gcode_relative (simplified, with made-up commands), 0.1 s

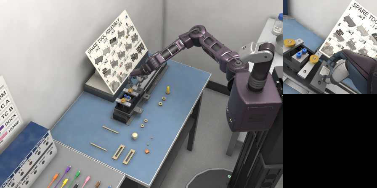R 527 -392 973, 8 14 -99, 85 -53 -1, 34, tips 12 16 105, 19 62 105, 5 63 105, -9 35 50, -19 34 45. Base. Camera 531 916 2391, -2 -66 -75, -100 5 -2

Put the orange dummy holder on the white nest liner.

G91 G1 X0.0 Y0.0 Z0.0 A0.0 B0.0 C0.0 S34.9
